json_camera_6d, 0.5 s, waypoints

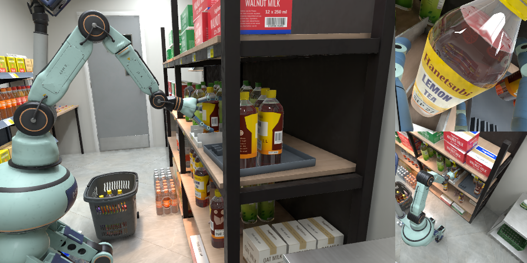R 66 -83 1146, 92 21 33, 29 21 -93, 142, tips 0 -82 147, 71 41 146, -71 41 147. Base. Camera 1204, -4 -97 -24
{"arm": {"position": [0.066, -0.083, 1.146], "rotation": [0.265, -0.954, -0.137, 0.287, 0.214, -0.934], "gripper": 0.142, "thumb": [0.000, -0.082, 0.147], "index": [0.071, 0.041, 0.146], "middle": [-0.071, 0.041, 0.147]}, "base": [0.000, 0.000, 0.000]}

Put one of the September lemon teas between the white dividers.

{"arm": {"position": [0.067, -0.083, 1.146], "rotation": [0.265, -0.954, -0.138, 0.287, 0.214, -0.934], "gripper": 0.082, "thumb": [0.000, -0.040, 0.153], "index": [0.041, 0.023, 0.152], "middle": [-0.041, 0.024, 0.152]}, "base": [0.000, 0.000, 0.000]}
